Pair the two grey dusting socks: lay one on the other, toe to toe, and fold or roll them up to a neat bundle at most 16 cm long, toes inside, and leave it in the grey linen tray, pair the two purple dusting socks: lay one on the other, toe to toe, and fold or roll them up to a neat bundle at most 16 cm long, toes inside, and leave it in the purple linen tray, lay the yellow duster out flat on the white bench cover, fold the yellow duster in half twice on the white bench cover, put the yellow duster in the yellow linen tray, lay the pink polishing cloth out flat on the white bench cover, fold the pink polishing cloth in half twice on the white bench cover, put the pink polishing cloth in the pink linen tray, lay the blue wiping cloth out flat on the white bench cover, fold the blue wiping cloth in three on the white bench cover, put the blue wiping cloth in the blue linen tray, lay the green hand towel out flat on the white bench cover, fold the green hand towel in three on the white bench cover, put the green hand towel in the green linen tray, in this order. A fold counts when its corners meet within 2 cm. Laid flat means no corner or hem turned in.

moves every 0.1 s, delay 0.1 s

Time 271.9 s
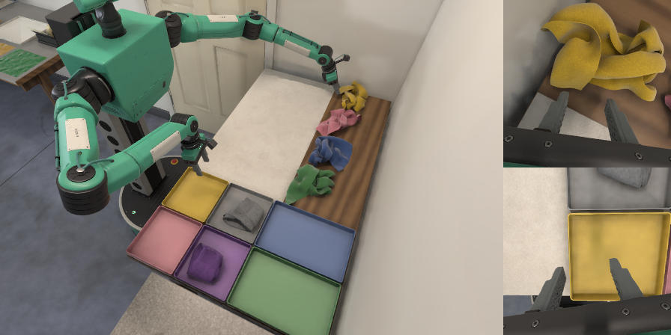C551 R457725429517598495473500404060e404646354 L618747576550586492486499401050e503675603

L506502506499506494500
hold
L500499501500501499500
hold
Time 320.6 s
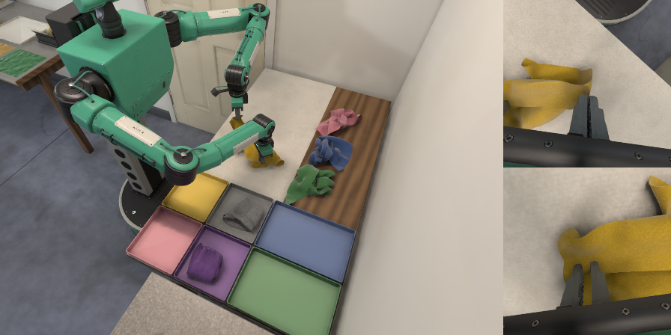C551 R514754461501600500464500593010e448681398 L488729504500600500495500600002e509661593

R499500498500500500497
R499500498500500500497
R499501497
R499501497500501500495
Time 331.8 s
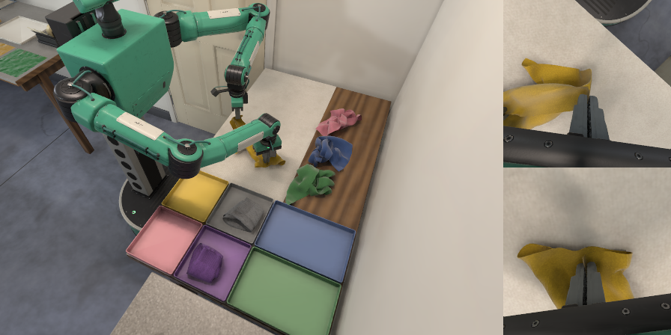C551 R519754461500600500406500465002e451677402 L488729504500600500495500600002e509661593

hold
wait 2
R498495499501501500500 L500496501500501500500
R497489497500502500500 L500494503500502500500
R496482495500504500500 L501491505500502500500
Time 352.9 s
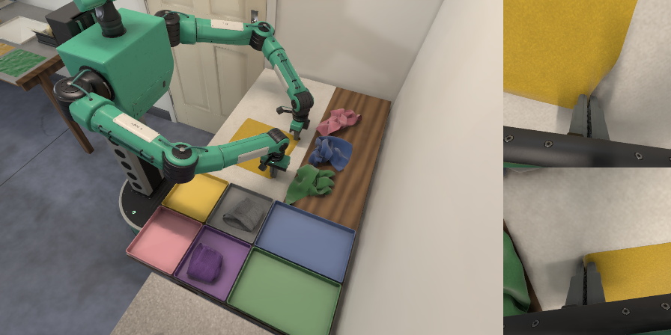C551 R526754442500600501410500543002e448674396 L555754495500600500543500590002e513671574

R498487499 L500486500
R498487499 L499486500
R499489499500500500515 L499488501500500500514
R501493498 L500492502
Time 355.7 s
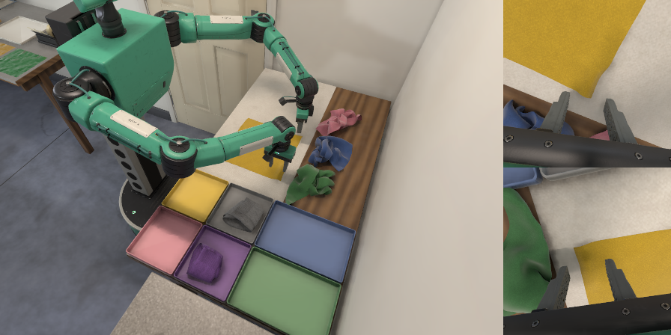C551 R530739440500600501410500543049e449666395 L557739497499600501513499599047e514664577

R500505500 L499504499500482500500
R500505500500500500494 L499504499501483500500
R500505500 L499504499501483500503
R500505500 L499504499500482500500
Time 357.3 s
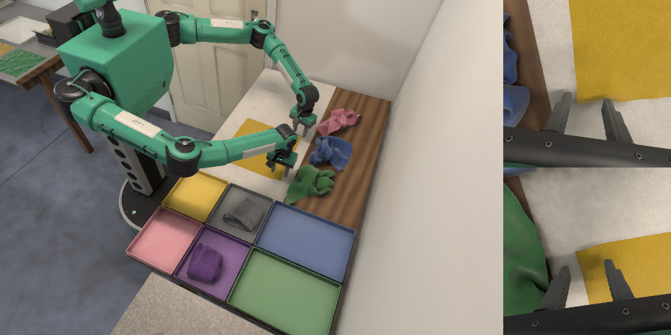C551 R532748441498600501410498543046e451672400 L558748496497600501420497560041e514669574

R500502500 L499503499501485500500
L500503499501487500500
R499500500 L499502499500492500503
L499500500
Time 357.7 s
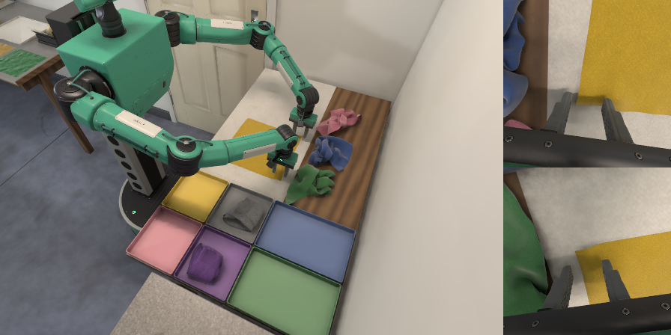C551 R532749441498600501410498543040e451672401 L559749496497600501411497545041e514670573

L499498500500500500496
hold
hold
hold
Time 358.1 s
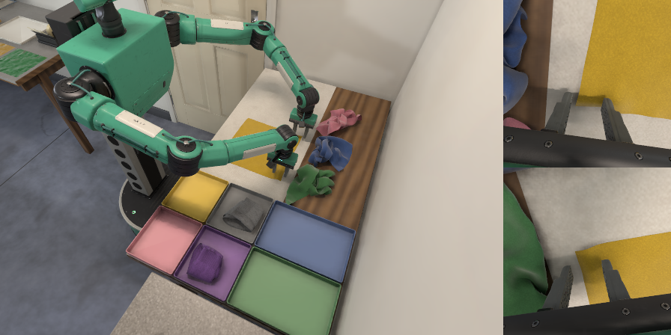C551 R532749441498600501410498543040e451673401 L559750496497600501410497543040e514670573

hold
R498504499500500500504 L498504500
R498510499 L498510500
R498514500 L498513500
R498512500500500499497 L498511499
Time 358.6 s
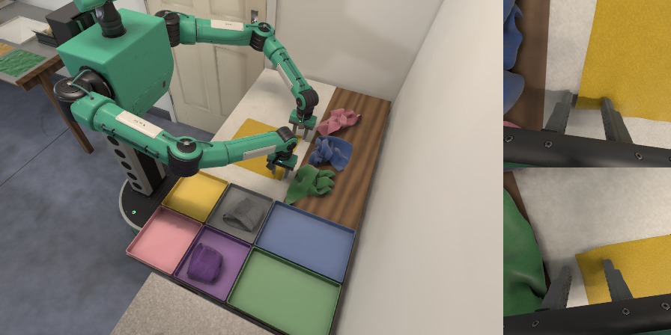C551 R532752441498600501410498543044e451674401 L558753496497600501410497543040e514671573

R498507500 L498506499
hold
hold
L498501500500500500500
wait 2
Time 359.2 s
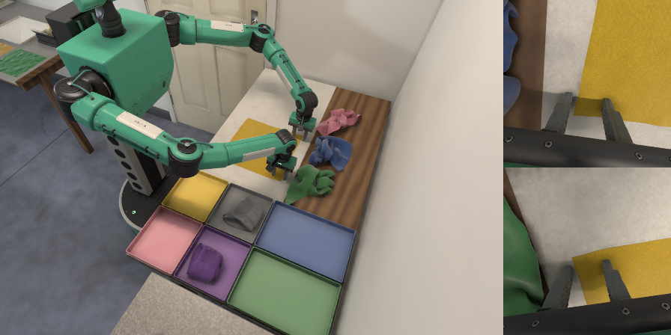C551 R532755441499600501410498543041e451676402 L558755496498600501410498543040e513673572

R497501500500500500493 L497501500500500500494
R495500501500500501487 L496501501500500500488
R495500501 L495501502
R496500501501500500493 L495501502500500501493
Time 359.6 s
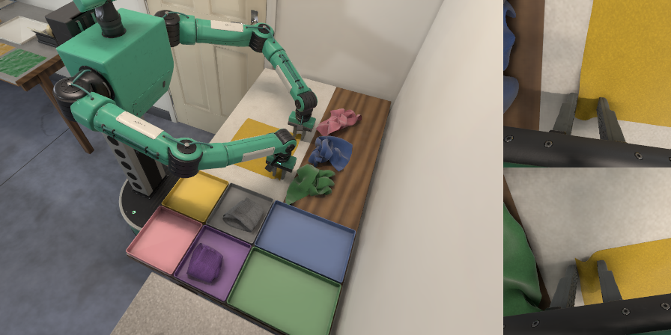C551 R531755441498600501410497543027e451676402 L558755496498600501410498543028e513673573

R496500502 L495501502
R496500502500500500494 L495501502501500501494
R495500502500500501500 L495501503
R496500501501500501495 L496501503501500501495
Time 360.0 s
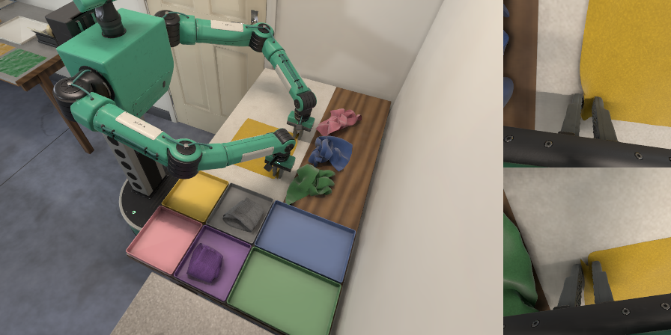C551 R530755442497600502410497543014e450676401 L556755497496600502410496543015e513673574

R495500501501500501500 L495501503
R496500501501500501497 L495501503501500501496
R495500501501500502500 L495501503501500502500
R496500500501500502504 L496501502501500502503
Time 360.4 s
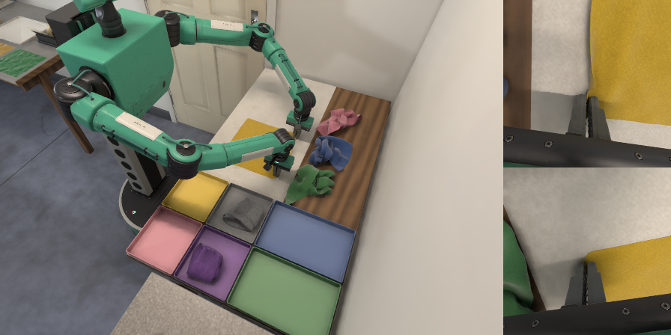C551 R529755443496600503410495543003e450676401 L555755498495600502410495543005e513673574

hold
R497500500 L497501501
R497500500500500500495 L497501501500500501495
Le501499496
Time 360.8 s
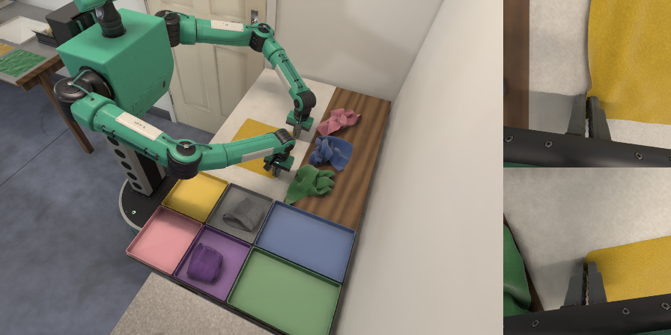C551 R528755443494600504410493543004e450676401 L555755498494600503410493543005e513673574

hold
hold
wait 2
R497495500 L496497502
R495490501 L493492503
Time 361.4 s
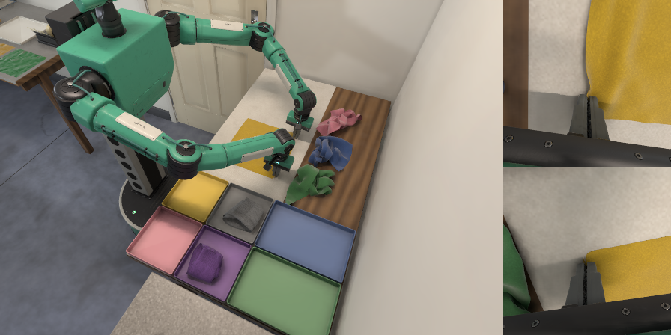C551 R528755443494600504410493542002e450676400 L554755498493600502410493543002e513672574

R493486502499500499500 L492486503500499498500
R491484503499500498500 L492483503499500497500
R490482504498500496500 L491482504499500496500
R490481504498500495500 L490481505498500496500
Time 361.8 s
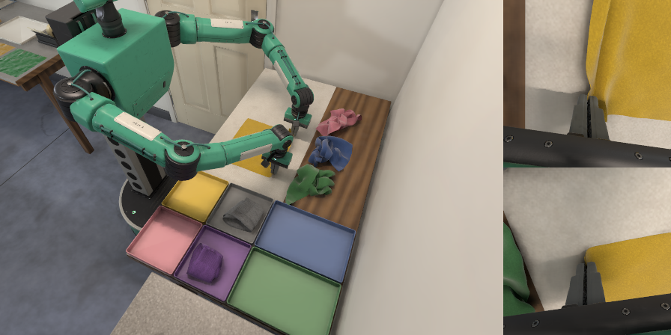C551 R526749444496600502410496543002e449672396 L552750499496600502410496543002e513669580

R488481505497500495500 L488480506498500495500
R486482506497500495500 L486480507497500494500
R484481506497500494500 L484481508497500494500
R482482506497500494500 L483481509497500494500
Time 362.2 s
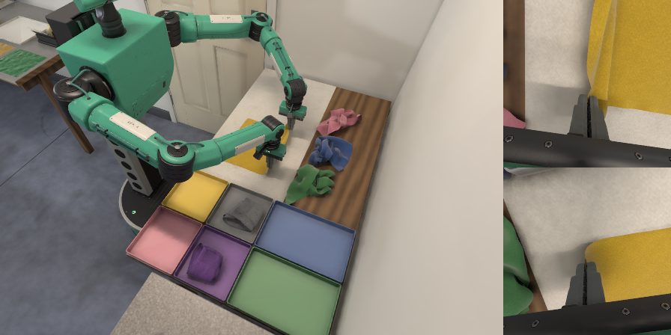C551 R522743446503600499410504543002e447668392 L547743502503600499410503543002e511666586

R480483506497500494500 L482482508497500494500e494490520
R479484507497500493500e494486489 L480483508497500493500
R477485509497500493500 L478486510497500493500
R476487511497500493500 L477487512497500493500
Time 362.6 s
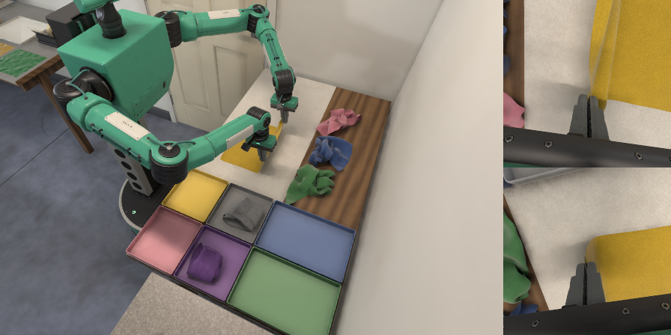C551 R514736449513599495410514542002e444662386 L540736505512599494410514542002e508662596

R475490512496500493500 L476489512497500493500
R475493511496500493500 L475491511497500492500
R475496511496500493500 L475495511497500492500
R474499511497500493500 L475499511497500493500
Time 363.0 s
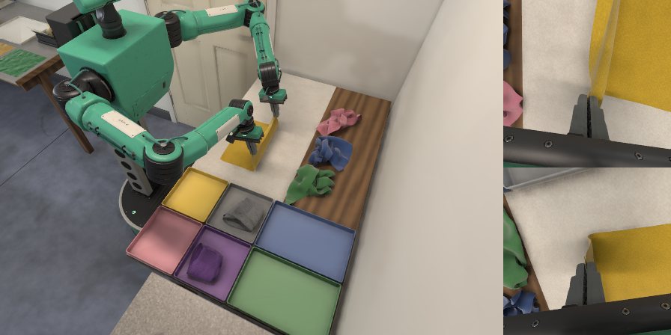C551 R504731454524597490413526541002e442658384 L530731510523597489413525541002e503661606

R476502510497500493500 L476503510497500493500
R477504509496500493500 L476506510497500493500e490503514
R478508510496500493500 L478508510497500493500e491503513
R478510510497500493500 L479511510497500493500
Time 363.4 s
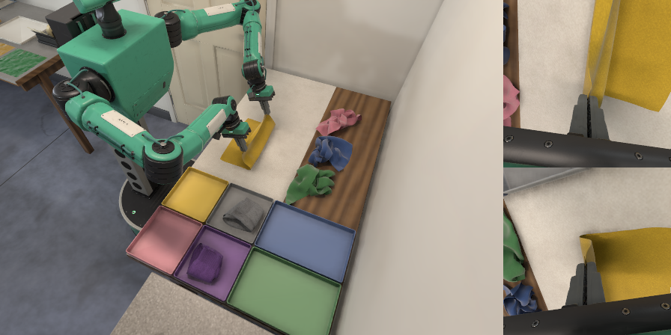C551 R495732459533593485416537540002e442657384 L521732514533593484416536540002e499662614

R480514509497500493500 L480513509497500493500
R482513508497500493500 L482512508497500493500
R483515508497500494500 L484514508497500494500
R486515507497500494500 L485515507497500494500
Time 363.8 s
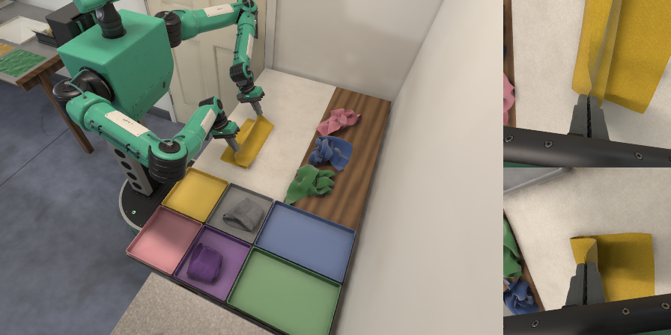C551 R486738463544588481421548537002e445663388 L512738519543588480420547538002e494667620

R488515506497500495500 L487515505497500494500
R488515504497500495500 L488515504498500495500
R490514503498500495500 L490514503498500496500
R492513502498500496500 L492513503499500496500
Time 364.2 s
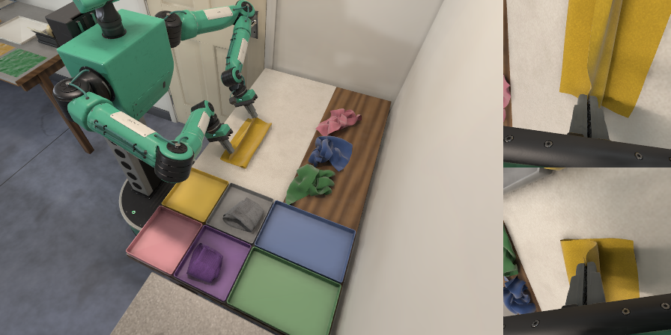C551 R482744465549584477424554535002e446667391 L508744521549584477424554536002e492670621

R493511502 L493512503
R494510502 L494510503500500499500
R496506501 L496506502
hold
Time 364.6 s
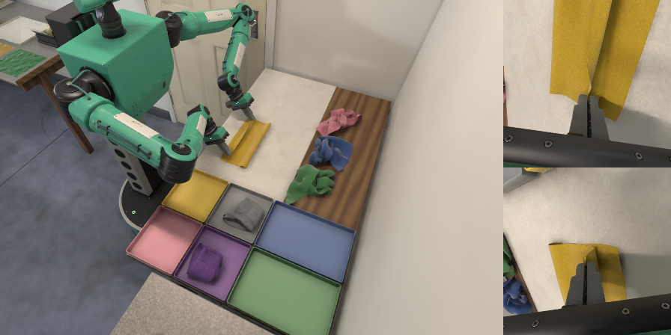C551 R479750467552582476426558535002e447672393 L505750522552582476426557535002e491674622

hold
hold
hold
R498498500500500500515 L498498500500500500515
R497497500500500500520 L497497501500500500520
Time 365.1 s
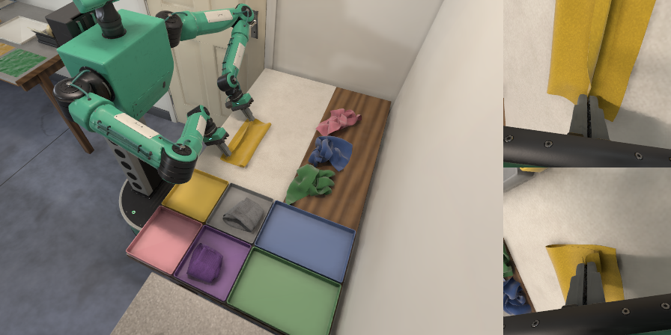C551 R479750467552582476426557535003e447672393 L505750522551582476426557535004e491674622

R496496501 L496496501
R496496502500500500511 L495496500500500500511
R495496502 L496496501
R495496501500500500511 L496496501500500500511
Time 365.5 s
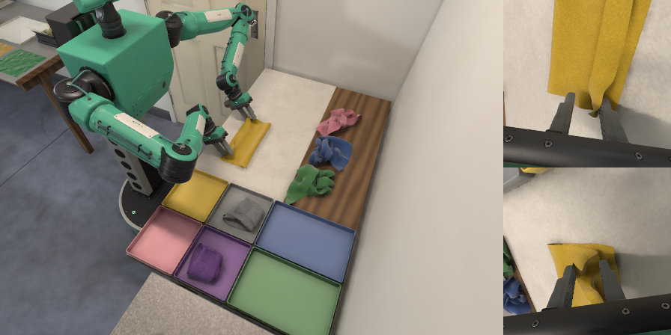C551 R477748467552582476426557534033e448672394 L503749523551582475426557535033e490673622

R495496501 L496496501
R496496501 L495495501
R495494502502501502500 L495494502502500502500
R494491502503501505500 L494491503503500505500
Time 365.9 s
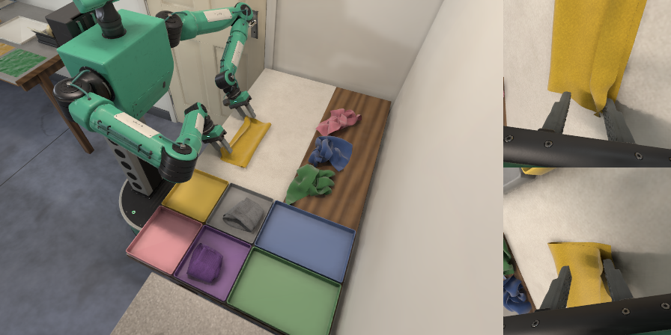C551 R476747468551583477425556535044e447671393 L502747523550583476425556536044e490673623

R492488503504500509500 L493489503504499508500e503487499
R491486504505499511500 L491487503505500511500
R492485503506500512500 L491484503506500512500
R493484501506500512500 L493482503506500513500
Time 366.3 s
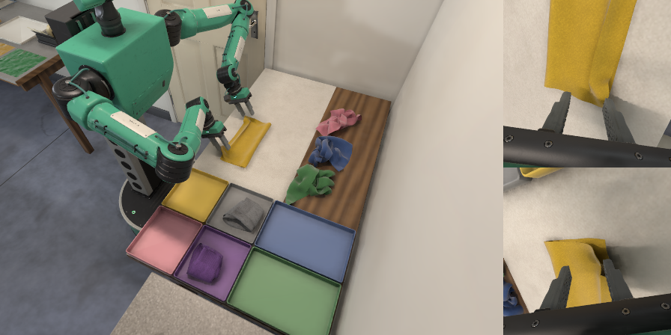C551 R473742469540590481419544538044e446668391 L499743525540590481419544538044e491668623

R495481501506500512500 L495481501506500513500
R496482500506500512500 L497483501506500511500
R498486500505500510500 L499486500505500509500
R499489500504500507500 L499488499504500507500
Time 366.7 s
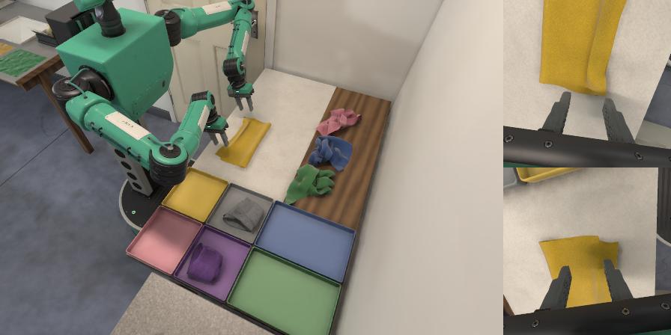C551 R472735470523597490412525541044e443664386 L498735526522597490412525541044e493663622

R499493500502500504500 L499493499502500504500
hold
hold
L499499500500500500500
hold
